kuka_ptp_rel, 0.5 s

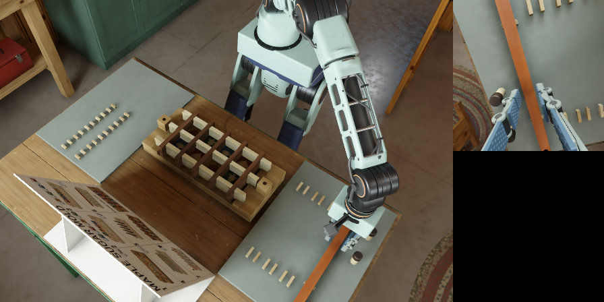R joints -41 57 13 65 -13 60 55, 455 472 59, 0 0 -100, 0 -100 0, 32. Torso joints 405. Base. Camera 935 483 999, -46 -34 -82, -61 79 1

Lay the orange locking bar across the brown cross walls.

PTP_REL {A1 -0.15, A2 1.53, A3 -0.31, A4 0.10, A5 -0.14, A6 -1.66, A7 0.09}
GRIP(38.1)
